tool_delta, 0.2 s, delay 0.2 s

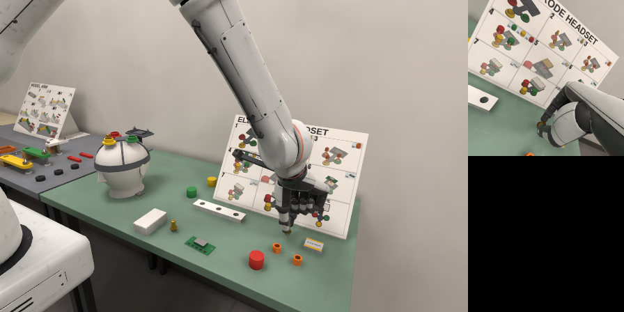R 163 404 578, 0 100 0, 60 0 80, 0, tips 21 51 177, 23 79 179, 9 62 97, -14 57 87, -29 57 78. Base. Camera 1210, 1 36 93, 100 -4 0

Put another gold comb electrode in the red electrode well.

R534489422500502499500t501510497i501491497m500500494r499502494l500502495
